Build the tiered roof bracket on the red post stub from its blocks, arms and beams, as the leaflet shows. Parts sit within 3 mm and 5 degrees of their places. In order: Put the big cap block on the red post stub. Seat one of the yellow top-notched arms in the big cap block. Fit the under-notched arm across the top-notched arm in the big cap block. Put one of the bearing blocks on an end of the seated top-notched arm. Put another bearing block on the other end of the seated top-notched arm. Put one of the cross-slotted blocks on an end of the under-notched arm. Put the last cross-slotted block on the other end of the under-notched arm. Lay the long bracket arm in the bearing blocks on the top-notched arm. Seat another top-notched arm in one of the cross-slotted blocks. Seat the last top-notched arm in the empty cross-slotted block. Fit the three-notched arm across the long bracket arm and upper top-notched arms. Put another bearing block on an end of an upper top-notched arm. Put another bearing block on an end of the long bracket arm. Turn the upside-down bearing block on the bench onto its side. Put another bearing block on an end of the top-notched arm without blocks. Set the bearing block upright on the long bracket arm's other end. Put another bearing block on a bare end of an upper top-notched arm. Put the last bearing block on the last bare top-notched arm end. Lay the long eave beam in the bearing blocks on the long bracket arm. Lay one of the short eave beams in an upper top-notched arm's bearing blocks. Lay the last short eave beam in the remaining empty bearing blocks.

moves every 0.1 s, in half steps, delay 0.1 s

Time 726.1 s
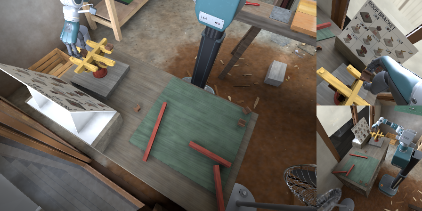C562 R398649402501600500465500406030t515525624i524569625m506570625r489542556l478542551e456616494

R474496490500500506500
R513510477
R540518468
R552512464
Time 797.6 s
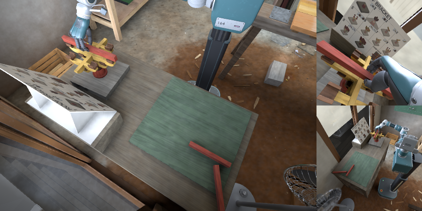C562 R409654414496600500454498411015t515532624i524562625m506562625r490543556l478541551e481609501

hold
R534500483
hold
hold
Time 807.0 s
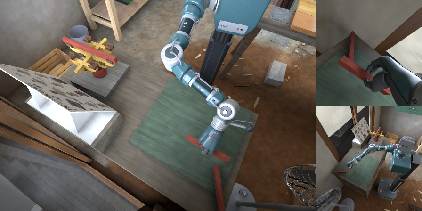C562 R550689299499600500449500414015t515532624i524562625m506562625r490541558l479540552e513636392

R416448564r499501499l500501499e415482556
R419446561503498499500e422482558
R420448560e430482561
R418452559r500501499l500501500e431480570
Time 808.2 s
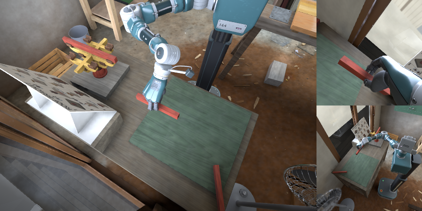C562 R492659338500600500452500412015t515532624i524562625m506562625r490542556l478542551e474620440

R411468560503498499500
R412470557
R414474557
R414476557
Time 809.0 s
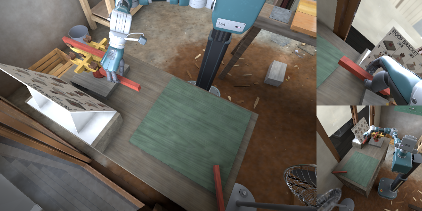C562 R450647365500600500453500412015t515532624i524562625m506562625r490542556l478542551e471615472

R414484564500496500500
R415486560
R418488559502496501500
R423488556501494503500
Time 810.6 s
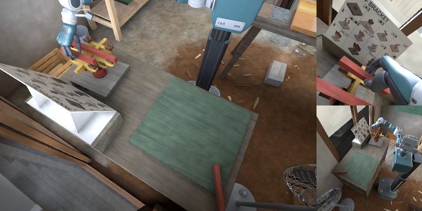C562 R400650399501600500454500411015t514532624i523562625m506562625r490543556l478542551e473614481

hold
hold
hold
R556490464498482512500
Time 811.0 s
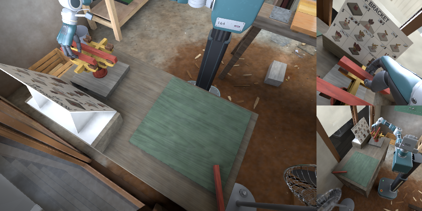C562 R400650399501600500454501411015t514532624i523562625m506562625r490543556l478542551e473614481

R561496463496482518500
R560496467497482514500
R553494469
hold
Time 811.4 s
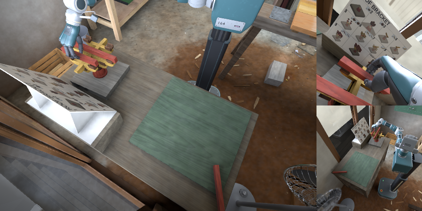C562 R402651398494600498456496410015t514532624i523562625m506562625r490543556l478542551e474613485

R548494469
hold
hold
hold
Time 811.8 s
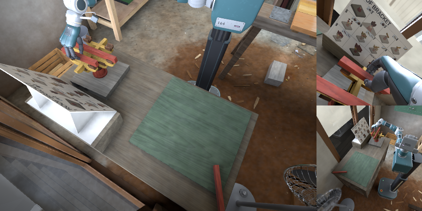C562 R402651398495600498456496410015t514532624i523562625m506562625r490543556l478542551e474614485

R547490471500486504500
R545492470
R545496470
R547498471
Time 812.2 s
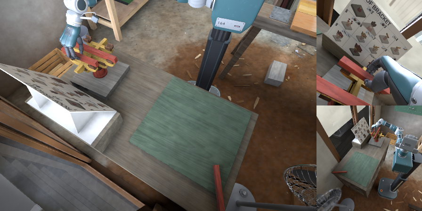C562 R402652398494600498456496410015t514532624i523562625m506562625r490543556l478542551e474614485

R547498471501486503500
R545498472
hold
R547494471
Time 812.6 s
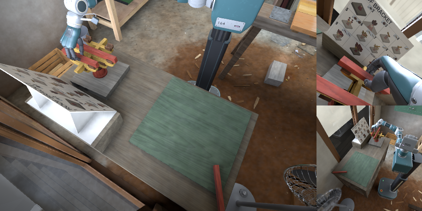C562 R402653398495600499456497410015t514532624i523562625m506562625r490543556l478542551e474614485

hold
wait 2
R547494473t501508498i500496499m500497499
R547496473t501500500i500499500m500499500
Rt500499500i500501500m500501500
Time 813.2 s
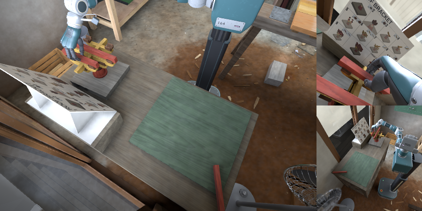C562 R402654398494600499456496410016t514531624i523562625m506562625r490543556l478542551e474614486

R547490471t500499500i500502500m500502500
Rt500499500i500503500m500503500
R547484471t500498500i500503500m500503500
R547460471500486504500t500491500i500508500m500508500r500498503l501498502
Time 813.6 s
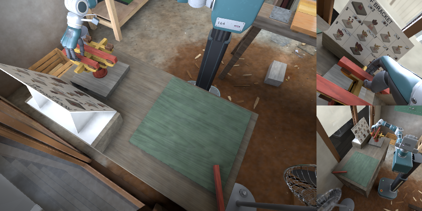C562 R402654398494600499456497410020t514529624i523565625m506565625r490543556l478542551e474614485

R547438471500488504500t500489500i500509500m500510500r500499503l501498503
R553440467501496503500r500498507l501498506
R557454462501508503500i500504500r500499505
R563468453501526503500t501499500m501501500r500500504l500499503
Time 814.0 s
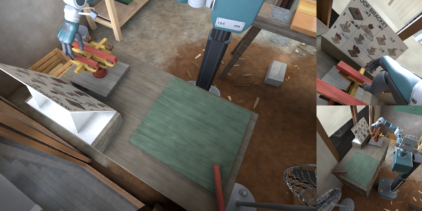C562 R403644397495600499451497413040t514519624i523574625m506575625r490541562l479539556e474613484

R567476448500544500500r500500502l500500502
R568482444500552500500r500500502l500500502
R565488446500554500500
R560496448501556498500r500499501
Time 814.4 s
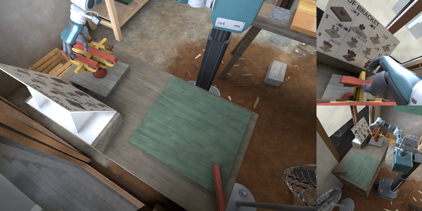C562 R411641389495600501422497437042t515519624i523575625m507575625r490541565l479539559e472614478

R556504453501558498500
R556512455501560498500e492504407
R555520457499560497500e496502402
R552526458498560499500e501510396
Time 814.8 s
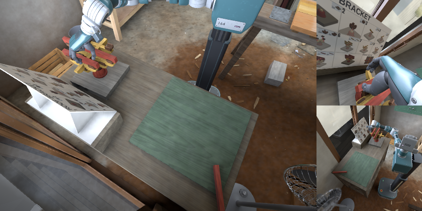C562 R421643379498600502401499485042t515519624i523575625m507575625r490540566l479539559e471614464

R553540456499558497500
R555550457499558497500
R559560456499560497500
R559564456498560499500
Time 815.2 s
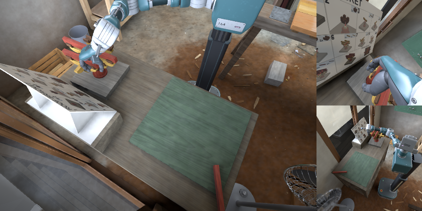C562 R429652372500600502403500525042t515519624i523575625m507575625r490540566l479539559e473618446

R561564457498556499500
R559560458498552499500e538520399
R556556459496544500500e538504405
R545540470496528500500e533504423
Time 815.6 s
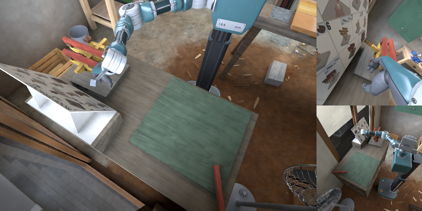C562 R437666363501600501423500564042t515519624i523575625m507575625r490540566l479539559e478622430

R537528482496510499500e528518442
R532514489e523516457
hold
hold
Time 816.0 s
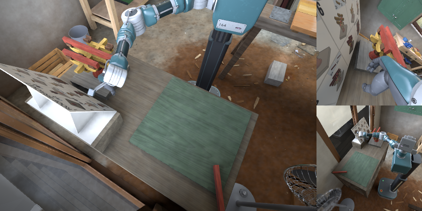C562 R439672362501600500433500575042t515519624i523575625m507575625r490540566l479539559e479623428

hold
R539494481 B500500501
R543496478497486501500 B502500506
B504501516
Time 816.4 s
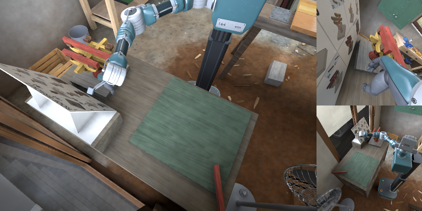C562 R439672362501600500433501574042t515519624i523575625m507575625r490540566l479539559e479623426

R532498482 B506502529
B508503540
R522498491 B510504551
R519498496 B512504559
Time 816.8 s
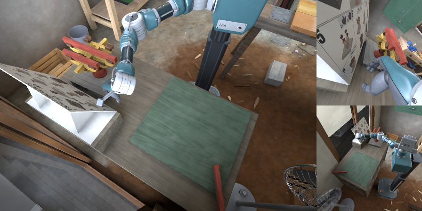C562 R450672343501600499424501565042t515519624i523575625m507575625r490540566l479539559e484623409

R518498498498496499500 B513504566
B514505571
B515505576
B516506579
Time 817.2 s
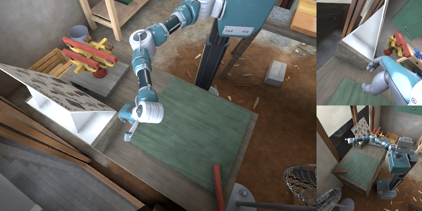C562 R475672310501600500414501551042t515519624i523575625m507575625r490540566l479539559e496623381

B517505580
R532498499 B517506579
R530498501 B517505575
B517505568
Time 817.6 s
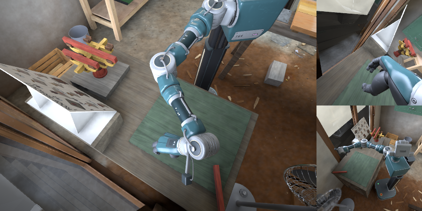C562 R518671278500600500404501527042t515519624i523575625m507575625r490540566l479539559e519623351

R506504502501496498500 B516504562
R496506500 B515503556
R490506498500504500500e530514488 B513503548
R489506500500506500500e530516490 B510503538
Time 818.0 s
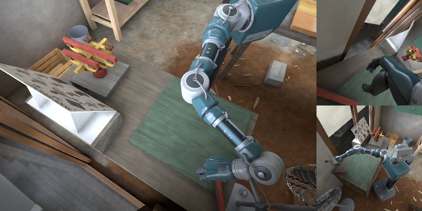C562 R557671258501600500400501506042t515519624i523575625m507575625r490540566l479539559e541624332

R489506502e527514491 B507503528
R492500505500504500500e526512493 B504502517
R495500507500502500500e526510493
Re526508493
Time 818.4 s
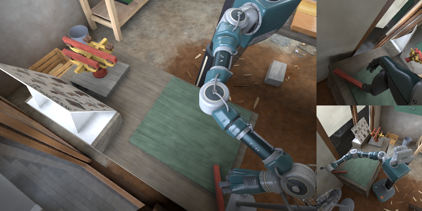C562 R567672253500600500400500502042t515519624i523575625m507575625r490540566l479539559e549626327

hold
hold
hold
R503500503
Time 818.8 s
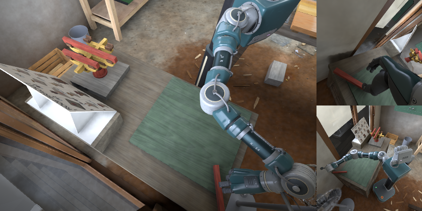C562 R567672254500600500400500502042t515519624i523575625m507575625r490540566l479539559e550626327

hold
R500500504
hold
hold
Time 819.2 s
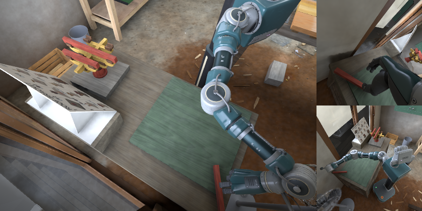C562 R567672253500600500400500502042t515519624i523575625m507575625r490540566l479539559e550626327

R500530506 B500500500
R498562506
R497584503
R495590502
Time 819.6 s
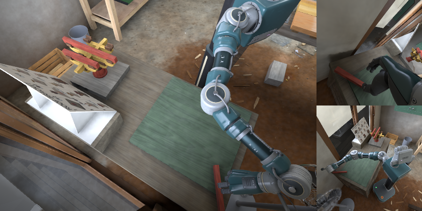C562 R567680253501600500400501502042t515519624i523575625m507575625r490540566l479539559e551631327

R499582504
R500564506
R502536507
hold
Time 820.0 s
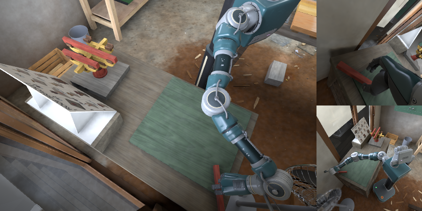C562 R566696253500600501400500502042t515519624i523575625m507575625r490540566l479539559e553637328

R502498507500502500500
hold
hold
hold
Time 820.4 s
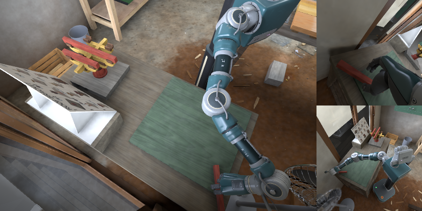C562 R566697253500600501400500503042t515519624i523575625m507575625r490540566l479539559e554637328

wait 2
R499498504
hold
R500498506
hold
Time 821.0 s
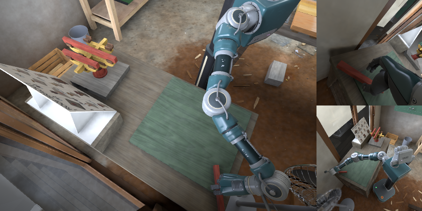C562 R566696252500600501400500503042t515519624i523575625m507575625r490540566l479539559e554637328

hold
R499520508
R497542507498498499500
R497548507
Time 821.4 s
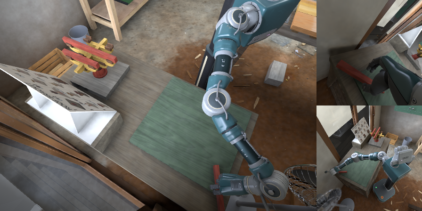C562 R565701253501600500400501502042t515519624i523575625m507575625r490540566l479539559e554639329

R499542508
R502524507
hold
hold
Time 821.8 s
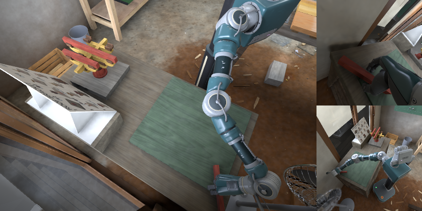C562 R565707253501600500400501502042t515519624i523575625m507575625r490540566l479539559e555641329

hold
Rt500505500i500495500m500494500
Rt500511500i500490500m500489500
Rt500512500i500489500m500488500
Rt500511500i500489500m500488500
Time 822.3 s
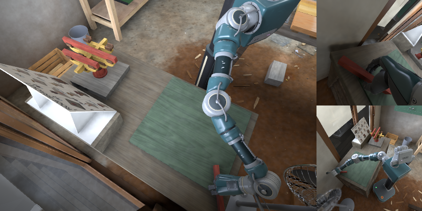C562 R565707253501600500400501502023t515528624i523566625m507565625r490540566l479539559e555641329

Rt500509500m500495500
Rt500498500m499500500
R502494507t500505498i500498499m499496498
R500482506t501512496i499496498m499493497r500500498l500501498e521488491
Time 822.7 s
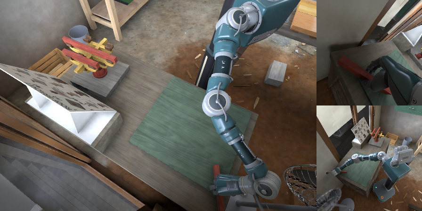C562 R565706253501600500400501502018t515529625i524562626m506562626r490540566l479539559e555641329

R500468506t502519494i499494497m500491496r500500497l501500497
R500456504t502517495i499493498r500500497l501501497
R498452510t501517495i499492498m500491497r500500497l501501498
R489452517500498500500r500500497l500500498
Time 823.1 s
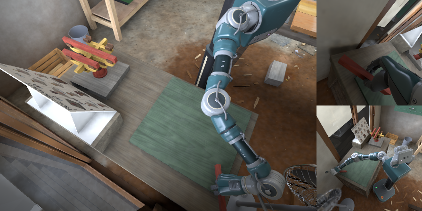C562 R564698253501600500400501502015t516531624i524562625m507561625r490540562l479540556e552637329

R471450532500494500500r500500497l500500498
R449444551500490500500
R430442567500488500500m499491496r500501497l500501498
R420444575500486500500e397466553
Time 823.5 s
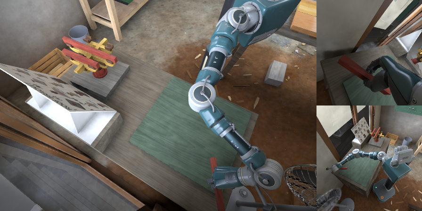C562 R554687262500600499400500495015t515531624i524562625m507561626r490540559l479540554e534633335

R418446576500484500500
R418446576500484500500r500501498l500501498
R418448576503486499500
R418450576503486499500
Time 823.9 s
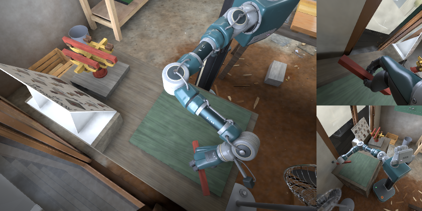C562 R536675277500600499401500484015t515531624i524562625m506561626r490541556l478542551e512623351

R418452576502484501500r499502499
R420450577502484501500
R419448578500484500500
R418448580500486500500
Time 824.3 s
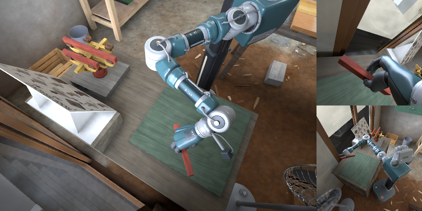C562 R518665293500600499404500472015t515531624i524562625m506561626r490543556l478542551e497610373

R420450581500486500500e469450606
R423454580501484498500e479460607
R425458581503484499500e487464608
R424462582502484501500e495468609
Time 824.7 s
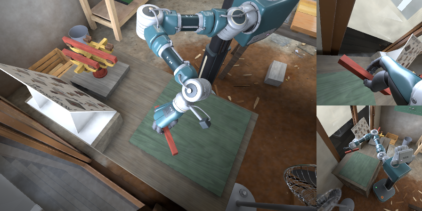C562 R501655310501600500408501461015t515531624i524562625m506561626r490543556l478542551e492599400

R426464583500484500500e503474610
R424466587500484500500e511484607
R421468590500484500500e517494603
R420474592500484500500
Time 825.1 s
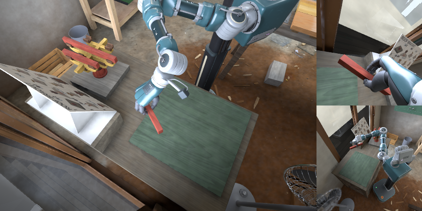C562 R484647328501600500413501450015t515531624i524562625m506561626r490543556l478542551e495594427

R422476593500484500500
R426478594500482500500e526520578
R435480587499484502500e512574558
R452488570499488502500e495636526
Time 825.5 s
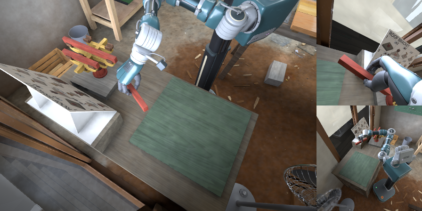C562 R468643347500600500420500440015t515531624i524562625m506561626r490543556l478542551e502601448

R462494554500492500500e487658489
R467494547502492501500e492642471
R462492556502490501500e497630456
R451490578502486501500t500516494e505622448
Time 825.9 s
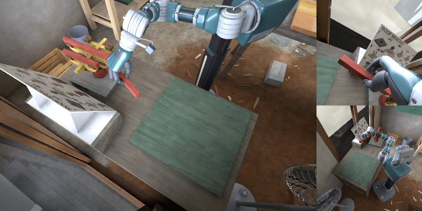C562 R459641359500600500424500435015t515531624i524562625m506561626r490543556l478542551e503632447

R443494594502484501500e507600447
R438498603500484500500e506568455
R436498606500484500500e499534468
R438498607502482501500e494506481
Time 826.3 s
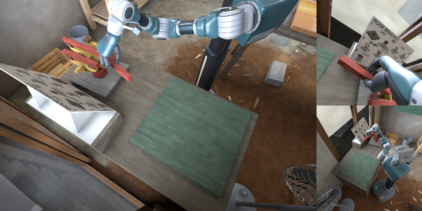C562 R446641379501600499433500426015t515531624i524561625m506561626r490543556l478542551e506649441

R440498608502482501500e488484491
R438498607502484501500e485468501
R439498605502484501500e478464490
R440500603501484503500e475454488
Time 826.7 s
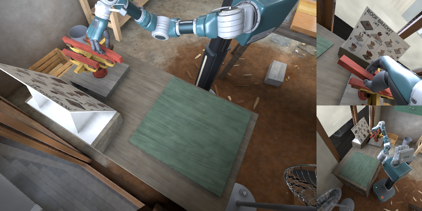C562 R432641402501600500443500418015t515531624i524561625m506561626r490543556l478542551e504645442

R439502599501482503500
R441504600502484501500
R446506593502486501500
R458510572501488503500
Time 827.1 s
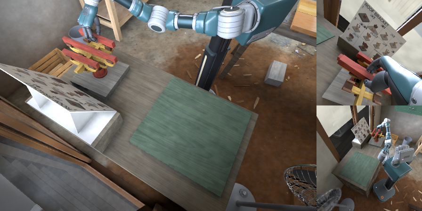C562 R419642423501600500453500412015t515531624i524561625m506561626r490543556l478542551e501631444

R473518548501492503500
R492528522
R502532505
R504524500
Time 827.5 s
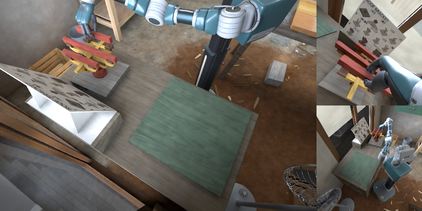C562 R416647429501600500456500410015t515531624i524561625m506561626r490543556l478542551e500627444

R504512501
R506504502
hold
hold
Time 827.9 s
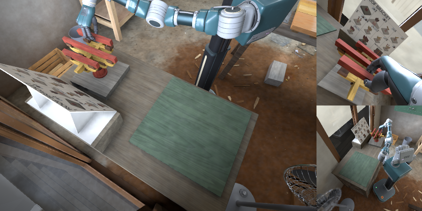C562 R415649428500600501456501410015t515531624i524561625m506561626r490543556l478542551e500628444

hold
hold
R509504505493498506500
R512506509489496511500
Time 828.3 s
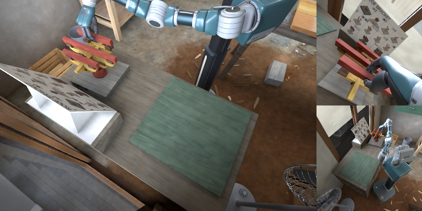C562 R416649429499600499457499410015t515531624i524561625m506561626r490543556l478542551e501630444

R510510508491496507500
R506510502
R504512500
R504512500
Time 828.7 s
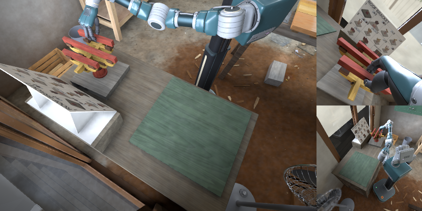C562 R416651429496600495459494409015t515531624i524561625m506561626r490543556l478542551e502633445

hold
hold
hold
Rt501516496i498492497
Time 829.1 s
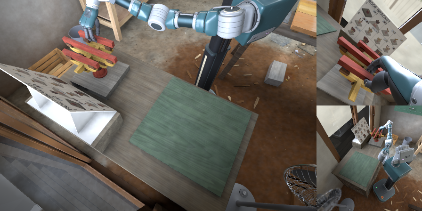C562 R416652429496600495459494409015t515531624i524561625m506561626r490543556l478542551e502634445

hold
hold
hold
R504502501501502503500e487498478
